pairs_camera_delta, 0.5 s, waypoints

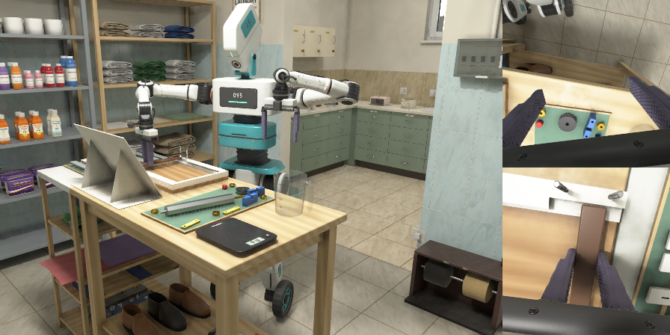R -489 -21 2031, 0 96 26, -70 -19 69, 32. L 121 -125 1810, -1 96 26, 90 12 -42, 128. Base. Camera 572, 1 -96 -26

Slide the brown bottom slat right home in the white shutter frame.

R: position x=+138 y=+51 z=-133 rotation rx=-0.1 ry=-0.1 rz=+0.0 grip=-10 | L: position x=+0 y=+0 z=+0 | base forward=+0 left=+0 turn_left=+0.0
